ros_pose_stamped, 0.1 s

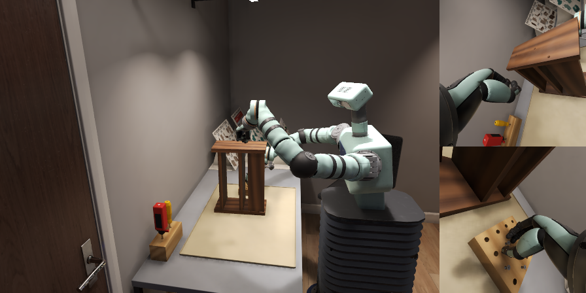R 549 -209 56, 0 0 -100, 97 25 0, 16, tips 13 25 105, 20 54 106, 5 54 106. L 548 163 407, 4 -3 -100, -77 64 -5, 0, tips 29 -54 86, 17 -35 53, 5 -33 53. Base. Camera 362 1445 821, 21 -93 -31, -98 -21 -4
right_pose: {position: {x: 0.5486, y: -0.2089, z: 0.0556}, orientation: {x: 0.612, y: 0.791, z: -0.001, w: 0.002}}
right_gripper: {position: 0.0165}
right_thumb: {thumb_x: 0.0127, thumb_y: 0.0248, thumb_z: 0.1046}
right_index: {index_x: 0.0198, index_y: 0.0540, index_z: 0.1056}
right_middle: {middle_x: 0.0050, middle_y: 0.0537, middle_z: 0.1055}
left_pose: {position: {x: 0.5480, y: 0.1631, z: 0.4071}, orientation: {x: -0.423, y: 0.906, z: -0.024, w: 0.013}}
left_gripper: {position: 0.0000}
left_thumb: {thumb_x: 0.0287, thumb_y: -0.0541, thumb_z: 0.0860}
left_index: {index_x: 0.0169, index_y: -0.0352, index_z: 0.0534}
left_middle: {middle_x: 0.0046, middle_y: -0.0335, middle_z: 0.0534}
base: {forward: 0.0000, left: 0.0000, turn_left: 0.000}

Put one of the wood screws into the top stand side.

right_pose: {position: {x: 0.5489, y: -0.2089, z: 0.0558}, orientation: {x: 0.612, y: 0.791, z: -0.001, w: 0.002}}
right_gripper: {position: 0.0152}
right_thumb: {thumb_x: 0.0128, thumb_y: 0.0267, thumb_z: 0.1046}
right_index: {index_x: 0.0198, index_y: 0.0521, index_z: 0.1056}
right_middle: {middle_x: 0.0050, middle_y: 0.0518, middle_z: 0.1056}
left_thumb: {thumb_x: 0.0287, thumb_y: -0.0545, thumb_z: 0.0859}
left_index: {index_x: 0.0174, index_y: -0.0354, index_z: 0.0539}
left_middle: {middle_x: 0.0046, middle_y: -0.0335, middle_z: 0.0533}
base: {forward: 0.0000, left: -0.0001, turn_left: 0.000}
